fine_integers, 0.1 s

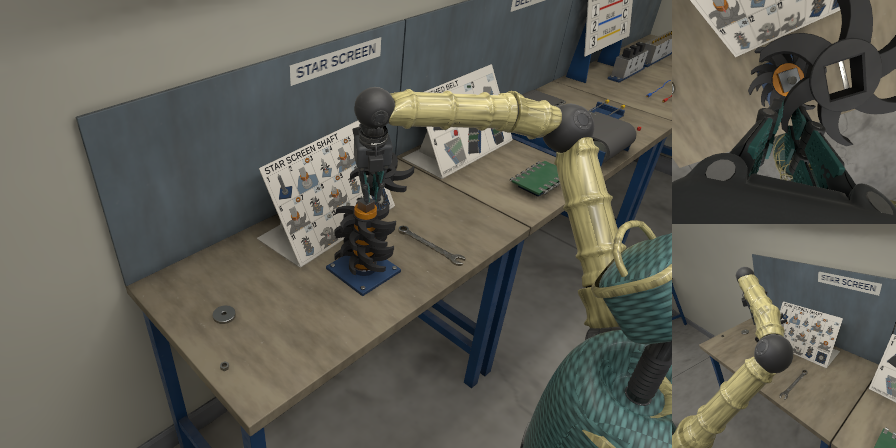R 699 -242 306, 5 -12 -99, -81 -59 3, 14. Base. Camera 212 806 1062, 39 -70 -60, -87 -49 0
69867,-24198,30633,27219,-13782,1571,1406,0,0,0

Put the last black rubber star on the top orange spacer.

71937,-20920,29097,27237,-13687,1811,0,6,10,2
